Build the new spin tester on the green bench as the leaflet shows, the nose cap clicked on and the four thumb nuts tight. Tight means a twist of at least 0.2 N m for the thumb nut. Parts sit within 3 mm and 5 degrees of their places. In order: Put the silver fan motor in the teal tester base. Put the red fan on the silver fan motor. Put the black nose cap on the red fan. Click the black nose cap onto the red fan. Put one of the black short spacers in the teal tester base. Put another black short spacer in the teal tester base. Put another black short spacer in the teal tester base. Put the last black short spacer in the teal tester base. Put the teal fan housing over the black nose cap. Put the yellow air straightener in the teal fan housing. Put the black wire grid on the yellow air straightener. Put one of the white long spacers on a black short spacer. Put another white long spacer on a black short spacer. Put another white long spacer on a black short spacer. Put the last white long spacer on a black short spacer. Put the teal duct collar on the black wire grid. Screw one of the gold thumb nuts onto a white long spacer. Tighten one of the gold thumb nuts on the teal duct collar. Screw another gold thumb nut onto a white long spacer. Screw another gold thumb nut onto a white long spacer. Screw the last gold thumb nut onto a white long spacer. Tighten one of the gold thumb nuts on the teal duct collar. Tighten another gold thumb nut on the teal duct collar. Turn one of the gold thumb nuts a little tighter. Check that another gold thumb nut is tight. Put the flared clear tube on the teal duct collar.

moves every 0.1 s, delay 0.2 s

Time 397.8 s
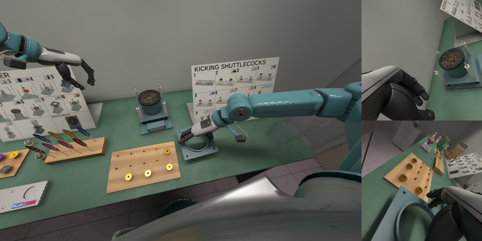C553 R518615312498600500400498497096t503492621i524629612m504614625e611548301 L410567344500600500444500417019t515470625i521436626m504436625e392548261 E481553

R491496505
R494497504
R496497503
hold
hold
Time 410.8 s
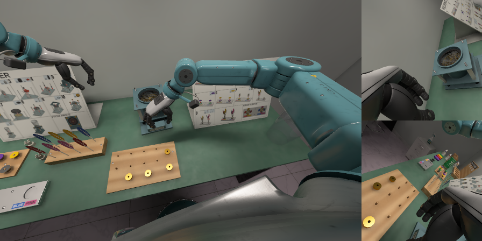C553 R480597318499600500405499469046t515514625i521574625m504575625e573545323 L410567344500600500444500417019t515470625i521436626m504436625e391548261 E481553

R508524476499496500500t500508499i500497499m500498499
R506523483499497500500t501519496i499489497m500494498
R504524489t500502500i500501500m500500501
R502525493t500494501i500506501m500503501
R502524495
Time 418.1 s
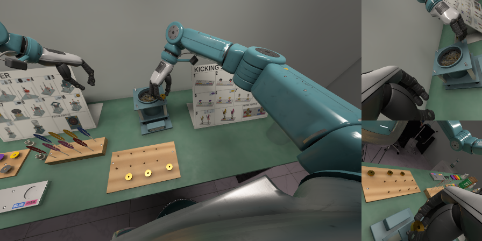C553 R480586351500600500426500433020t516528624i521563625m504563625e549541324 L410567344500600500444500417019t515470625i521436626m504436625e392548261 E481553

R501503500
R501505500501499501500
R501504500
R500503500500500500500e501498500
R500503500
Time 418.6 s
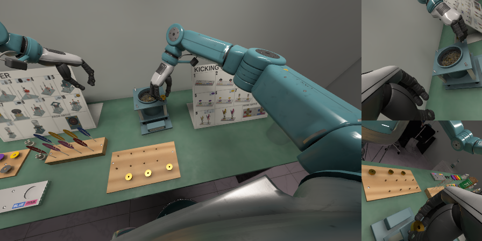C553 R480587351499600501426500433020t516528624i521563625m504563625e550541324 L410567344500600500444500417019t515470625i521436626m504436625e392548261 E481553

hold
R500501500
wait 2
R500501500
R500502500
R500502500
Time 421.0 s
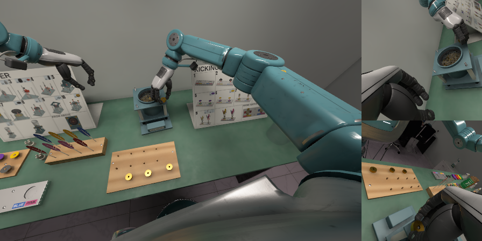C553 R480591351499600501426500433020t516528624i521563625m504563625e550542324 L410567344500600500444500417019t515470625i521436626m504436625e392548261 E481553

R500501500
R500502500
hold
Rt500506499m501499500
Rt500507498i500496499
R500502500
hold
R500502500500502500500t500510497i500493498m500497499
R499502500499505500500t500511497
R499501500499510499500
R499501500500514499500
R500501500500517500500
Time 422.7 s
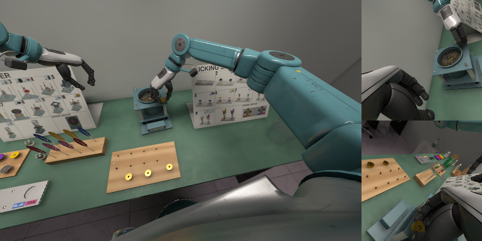C553 R480591350500600500407500464018t514529624i521561625m504563625e560543325 L410567344500600500444500417019t515470625i521436626m504436625e391548261 E481553

R499501501500518500500
R500501501500518500500
R500501501500516500500
R500501501500512500500e507493499
R500501501500507500500
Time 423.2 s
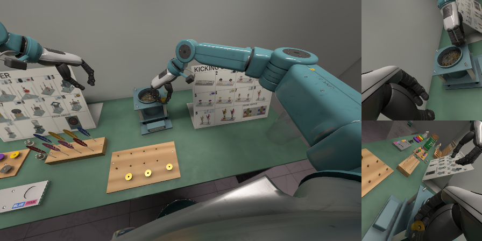C553 R479591350500600500400500495017t516530624i522561625m504563625e568541324 L410567344500600500444500417019t515470625i521436626m504436625e391548261 E481553

R500501501500503500500
hold
hold
R500501501500504500500
R500501501500509500500
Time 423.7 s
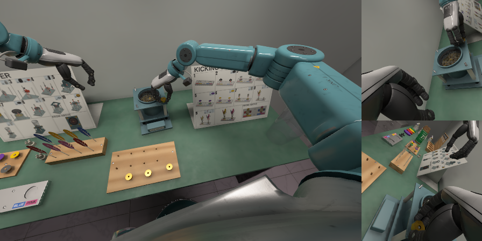C553 R479591351500600500400500505017t516530624i522561625m504563625e569539324 L410567344500600500444500417019t515470625i521436626m504436625e392548261 E481553

R500501501500513500500
R500501501500517500500
R500501501500519500500
R500501501500519500500
R500501501500519500500e500492500
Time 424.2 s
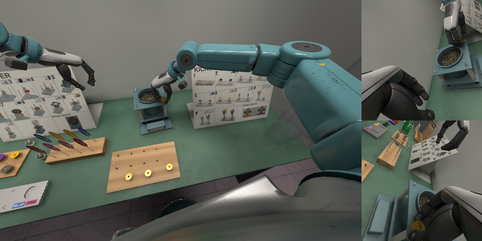C553 R479591351500600500403500526017t516530624i522561625m504563625e571537324 L410567344500600500444500417019t515470625i521436626m504436625e392548261 E481553

R500501501500519499500
R500502501500519499500
R500502501500519500500
R500501501500519500500
R500501501500519500500
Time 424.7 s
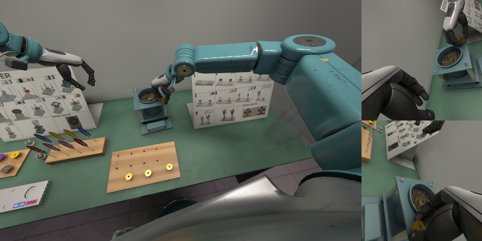C553 R479591351500600500418500557017t516530624i522561625m504563625e571534324 L410568344500600500444500417019t515470625i521436626m504436625e392548262 E481553

R500501501500519500500
R501501501500519500500e491498502
R501502501500519500500
R501502501500519500500m500496498
R501501500500519500500
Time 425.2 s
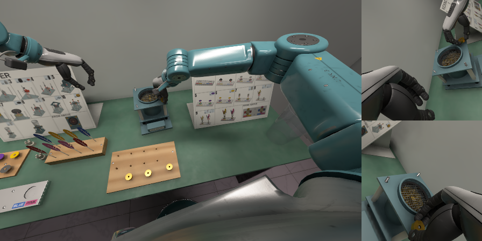C553 R479591351500600500442500582017t516530624i522561625m504563625e567534325 L410567344500600500444500417019t515470625i521436626m504436625e392548261 E481553

R500502500500519500500
R500502500500519499500
R501501500499519499500e484498500
R501501500499518500500
R501501500500518500500
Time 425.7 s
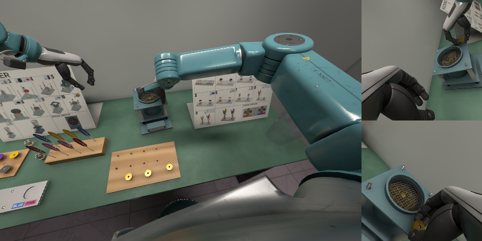C553 R479591351500600501474499596017t517530624i522561625m504563625e560534325 L410567344500600500444500417019t515470625i521436626m504436625e392548261 E481553

R501502500500519500500
R501502500500519499500
R501501500500519499500
R501501500499519500500e482500498
R501502500499519500500t499510497m500496499
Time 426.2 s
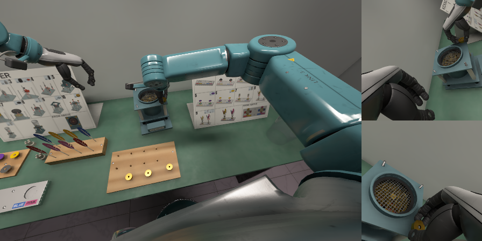C553 R479591351500600501508499600017t517530624i522561625m504563624e551535325 L410567344500600500444500417019t515470625i521436626m504436625e392548261 E481553

R501502499500519500500
R501502499500519500500
R501502500499518499500
R501502499499518499500
R501502499499519500500e483497496
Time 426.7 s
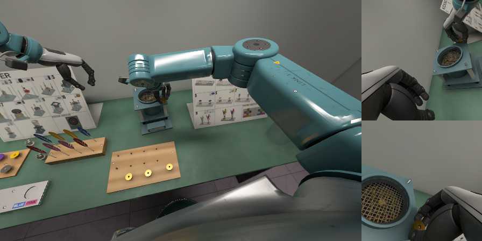C553 R479591351500600501541500591017t516530624i522561625m504563625e542536324 L410568344500600500444500417019t515470625i521436626m504436625e392548261 E481553

R501502499499519500500e483492496
R501502499500518500500e483492495
R501502499500515500500
R501502499499511500500e490496496
hold
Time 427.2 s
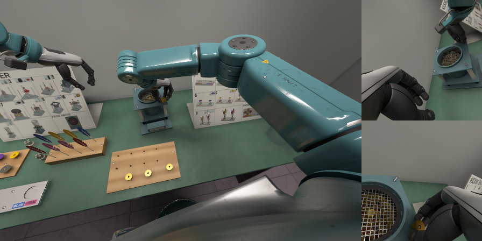C553 R479591351500600501569499572017t516530624i522561625m504563625e534534321 L410567344500600500444500417019t515470625i521436626m504436625e392548261 E481553

hold
hold
Rt500508498i499496499m500497499
Rt500503500i500499500m500499500
Rt500499500i500501500m500501500
R500502499499500500500t500499500i500501500m500502500
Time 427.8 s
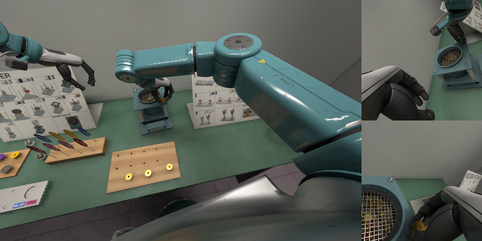C553 R479591352500600501574500567017t516530624i521561625m504563625e531533320 L410568344500600500444500417019t515470625i521436626m504436625e392548261 E481553

Rt500499500i500502500m500502500
Rt500498500i500502500m500503500
Rt500496500i500504500m500504500
R500500499
Rt499498500i500504500m500503500
hold
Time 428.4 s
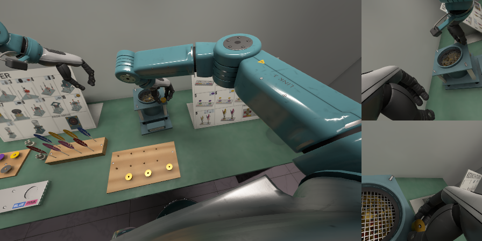C553 R479592351500600500574500567025t516526624i522565625m504566625e531533320 L410568344500600500444500417019t515470625i521436626m504436625e392548261 E481553

Ri500502500
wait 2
R500499500500497500500
R499498500500494500500
R500497500500491500500
R500497501500488500500
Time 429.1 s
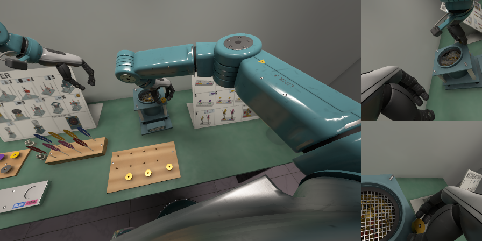C553 R479592351500600500573500568030t516524624i522569625m504569625e531533320 L410568344500600500444500417019t515470625i521436626m504436625e392548261 E481553

R500497500500484500500
R500498500500482500500
R500499500500481500500
R500500500500481500500e516493504
R500500500500480500500
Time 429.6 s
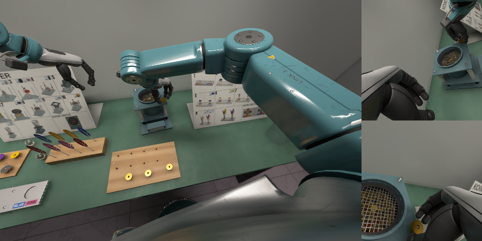C553 R479590351500600500554500584030t516524624i522569625m504569625e537531322 L410568344500600500444500417019t515470625i521436626m504436625e392548261 E481553

R500500499500480500500
R500499499500481500500
R500500500500481500500
R499500500500481501500
R500500500499480501500
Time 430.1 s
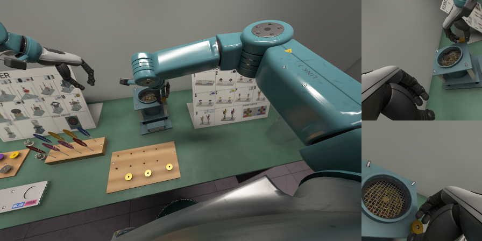C553 R479590351501600500521500598030t516524624i522569625m504569625e546528324 L410567344500600500444500417019t515470625i521436626m504436625e391548261 E481553

R500499500500480500500e518496501
R500500500500481500500
R500500500500481500500
R501500499500481500500
R501500499500481500500
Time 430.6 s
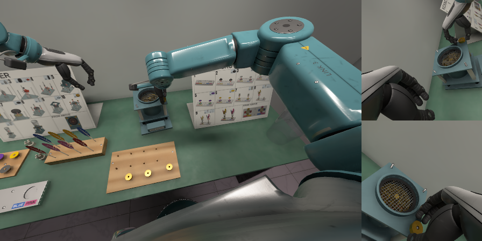C553 R479590351500600501486500599030t516524624i522569625m504569625e555527325 L410567344500600500444500417019t515470625i521436626m504436625e392548261 E481553

R500500499499480500500
R500500500499480500500e515499499
R500500501500481501500
R500500500500481501500
R501500500500481500500
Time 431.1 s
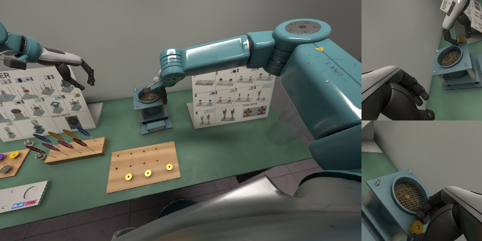C553 R479590351501600500451500587030t516524624i522569625m504569625e563528325 L410567344500600500444500417019t515470625i521436626m504436625e392548261 E481553

R500500500500480500500
R500500500500480500500e508499498
R500500500500481500500
R501500500500481500500
R501501500499480500500
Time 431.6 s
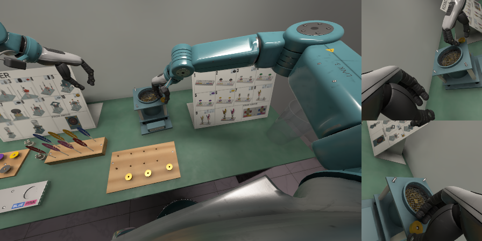C553 R479590351500600501424500565030t516524624i522569625m504569625e569528324 L410567344500600500444500417019t515470625i521436626m504436625e392548261 E481553

R500500500500480500500
R500500500500481500500
R501500499500481500500
R500500500500480500500
R501501500500480500500
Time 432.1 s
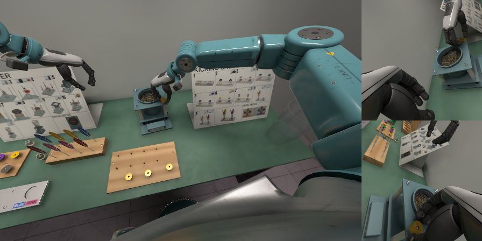C553 R479590351500600500406500534030t516524624i522569625m504569625e571531324 L410568344500600500444500417019t515470625i521436626m504436625e392549261 E481553

R500500500500480500500
R500500500500480500500
R500500500500480500500
R500500500500480500500
R500500500500480500500
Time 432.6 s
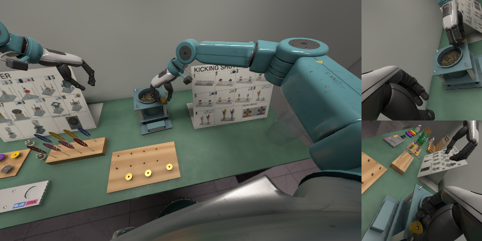C553 R479590351500600500400500499030t516524624i522569625m504569625e568536324 L410568344500600500444500417019t515470625i521436626m504436625e392549261 E481553

R500500500501481500500e485502502
R501501500501481500500
R501500500500480499500
R501500500500480499500
R500500500500481500500
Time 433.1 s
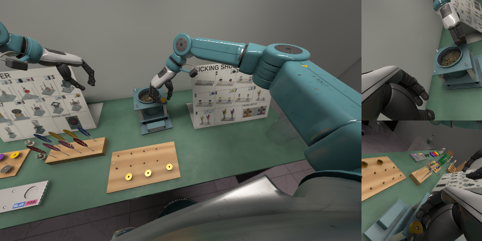C553 R479590351499600501407500464030t516524624i522569625m504569625e561539325 L410568344500600500444500417019t515470625i521436626m504436625e392548261 E481553

R500501500500481500500
R500502500500481500500
R500502500500483499500
R500503500500486499500
R500503500501489500500
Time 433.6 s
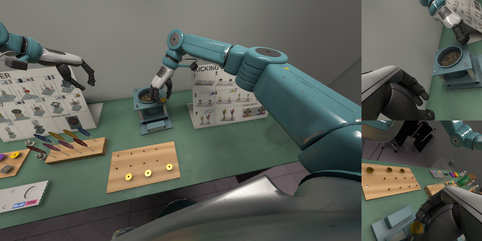C553 R480590351499600500426499433030t516524624i522569625m504569625e549541324 L410567344500600500444500417019t515470625i521436626m504436625e392548261 E481553

R500503500501493500500
R500502500500496500500
hold
hold
hold
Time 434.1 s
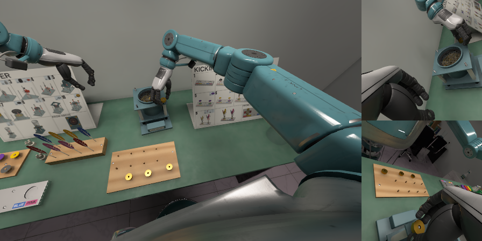C553 R480592351499600500439500421030t516524624i522569625m504569625e542541323 L410568344500600500444500417019t515470625i521436626m504436625e392548261 E481553

R500499501t500503500i499498500m500498500
R499498501t500505500i499496500m500496500
Rt500505500
Rt499505500i500496500m500496500
Rt499499499i500496500m500496500
Rt500499499i500496500m500496500
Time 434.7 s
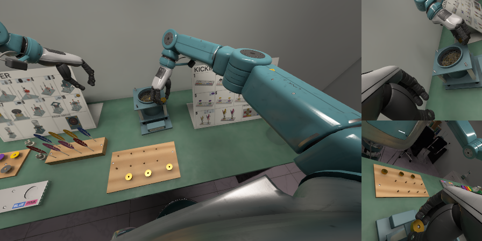C553 R479591351499600500439500421024t516527625i521566625m504566625e541541323 L410568344500600500444500417019t515470625i521436626m504436625e392548261 E481553

Ri500501500m500496500
Rm500496500
Rm500495500
Rt500503500i500497500m500500499
Rt500507499i500494499m500499499
hold
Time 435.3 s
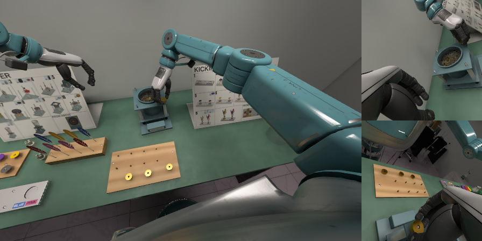C553 R479591351499600500439500421022t515526624i521564625m504561625e541541323 L410568344500600500444500417019t515470625i521436626m504436625e392548261 E481553

Rt500508499i500495499m500497499
Rt501508498
R501500500500501499500
R501500500500504500500t501509498i500493498m501496499
R500500500500508500500
R500500500500514500500t501510498m501495498e522498504
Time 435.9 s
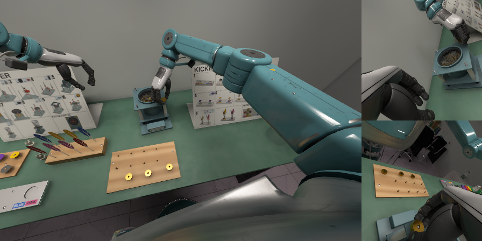C553 R480591351500600500438500422019t515528624i521562625m504561625e541541323 L410568344500600500444500417019t515470625i521436626m504436625e392548261 E481553

R500500500500518500500t502512497i499493498m500494498
R501500500500520500500t502513497i499492498
R501500500500520500500
R501500500500520500500
R500501500500520500500
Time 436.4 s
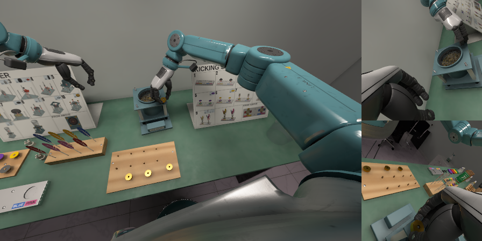C553 R480591351500600500418500442018t515528624i521562626m504561626e552540325 L410567344500600500444500417019t515470625i521436626m504436625e392548261 E481553

R500501500500520501500
R500501500500520501500e519494499
R500501500500520500500
R500501500500520500500
R500501500500520500500
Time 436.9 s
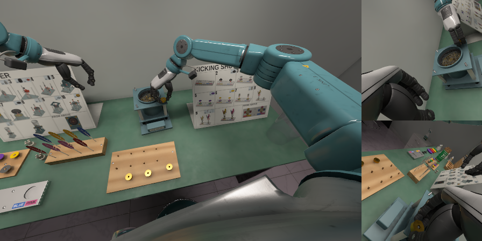C553 R479591351500600500403500475018t515528624i521561626m504560626e563539325 L410567344500600500444500417019t515470625i521436626m504436625e391548261 E481553

R500501500500520500500
R500501500500520500500
R500501500500519500500e507487499
R500501500500519500500
R500501500500520500500
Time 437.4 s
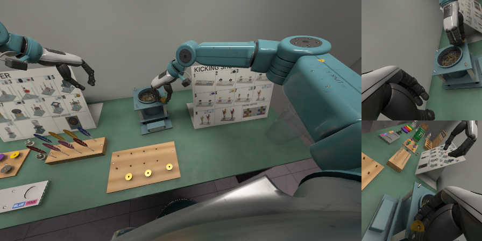C553 R479591351500600501401500512018t515528624i521561626m504561626e569535324 L410567344500600500444500417019t515470625i521436626m504436625e392548261 E481553

R500501500500520500500
R500501500499520500500
R500501500499520500500
R500501500500520500500
R500501500500520500500
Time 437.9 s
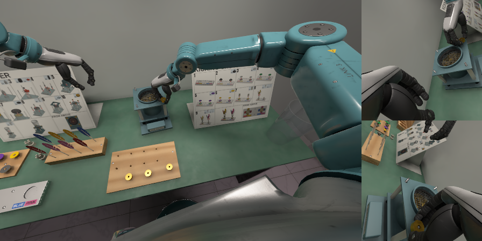C553 R479591351500600500411500546018t515528624i521561626m504561626e570529324 L410567344500600500444500417019t515470625i521436626m504436625e392548261 E481553

R500501500500520500500t503513496i499492497e493496501
R500501500500520500500
R500501500500521500500
R500501499500521500500
R500501499500520500500
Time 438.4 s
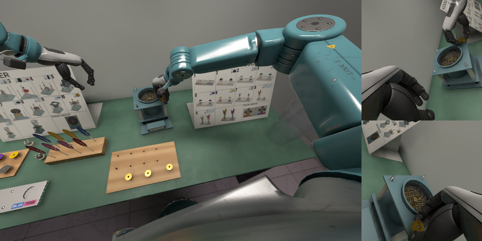C553 R479591351500600501433500574018t516528624i521561625m504560626e568526324 L410567344500600500444500417019t515470625i521436626m504436625e392548261 E481553

R499501500499519500500
R500501500499520500500e484497500
R500501499500520500500
R500501499500520499500
R500501499499520500500
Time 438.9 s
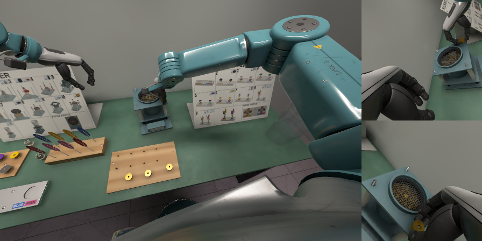C553 R479592351500600500464500593017t516528624i521561625m504561626e561527325 L410567344500600500444500417019t515470625i521436626m504436625e392549261 E481553

R499501499499520500500t500512497m500493497
R499501499500520500500
R500501499500520499500
R500501499499520500500e481500498
R500501499499520500500
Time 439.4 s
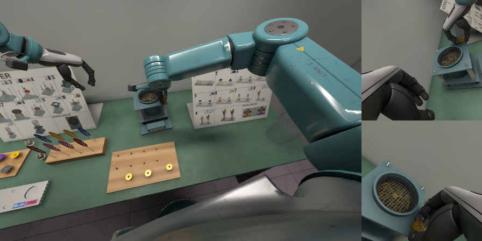C553 R479592351500600501500499600017t516529624i521561625m503560625e552528325 L410568344500600500444500417019t515470625i521436626m504436625e392548261 E481553

R500501499500520500500
R500501499500520500500
R500501499499519500500
R500501499499519500500
R499501499499520500500
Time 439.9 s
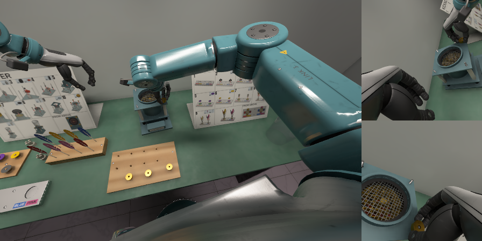C553 R479592352500600501536499593017t516528624i521561625m503560625e543529323 L410568344500600500444500417019t515470625i521436626m504436625e392549261 E481553

R499501499499520500500e481503496
R499501499499520500500
R499501499500519500500
R499501499500516500500
R499501499499511500500
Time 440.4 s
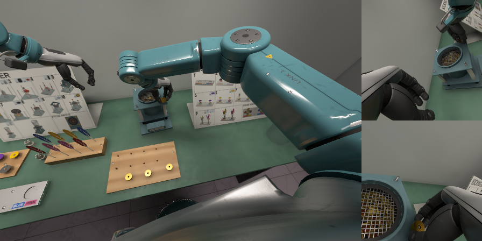C553 R479591351500600500567500575017t516529624i521561625m503560625e534531321 L410567344500600500444500417019t515470625i521436626m504436625e392548261 E481553

R499501499499506500500
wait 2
Rt500509498i500495499m501495498
Rt500503499i500498499m500498499
Rt500499500i500501500m500501500
Rt500499500i500501500m500501500
Rt500498500i500501500m500501500
Rt500497500i500502500m500502500
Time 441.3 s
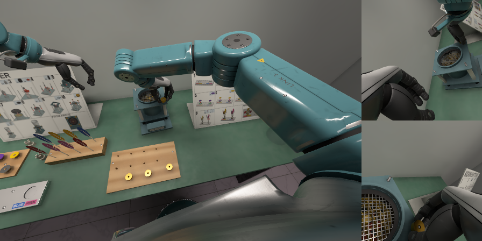C553 R479591351500600500577500564020t515527624i521562625m503562626e530532320 L410567344500600500444500417019t515470625i521436626m504436625e391548261 E481553

Rt500495500i500506500m500506500
Rt500497500i500507499m500508499
Rt500499501i500505500m501506500
Ri500502500m501502500
Rt500501500
Ri500499500
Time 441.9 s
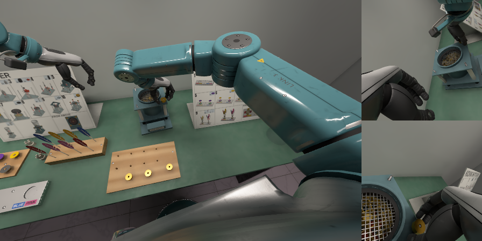C553 R479592351500600500576500565032t515523624i521570625m503570625e530532320 L410567344500600500444500417019t515470625i521436626m504436625e392548261 E481553

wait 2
R500496500500496500500
R500491500500492500500
R500489500500488500500
R500490500500485500500
R501493499500483500500e516489504
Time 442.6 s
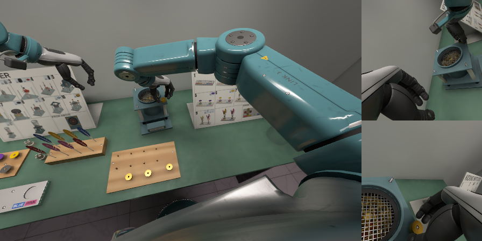C553 R479589351500600500571500570031t515524624i521570625m504570625e531531320 L410567344500600500444500417019t515470625i521436626m504436625e392548261 E481553

R503497497500482500500
R504500495500482500500
R504500495500482500500
R505500494500483500500
R506500493500483500500
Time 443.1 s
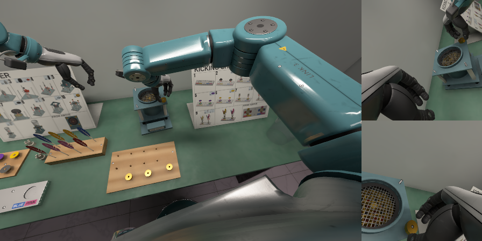C553 R480587350500600501546500589031t515524624i521570625m504570625e540527322 L410567344500600500444500417019t515470625i521436626m504436625e391548261 E481553

R507500492499482500500
R508500492499482500500e522494502
R508500491500483500500
R507500491500483500500
R507499491500482500500
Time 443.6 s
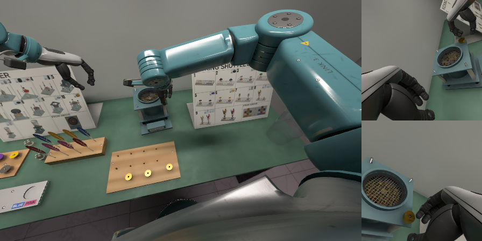C553 R484586346500600500515500599031t515524624i521570625m504570625e551524324 L410567344500600500444500417019t515470625i521436626m504436625e391548261 E481553

R508500491500482500500
R508501491499483500500
R507501492499483500500
R506500493500483500500e521497497
R506500494500483500500
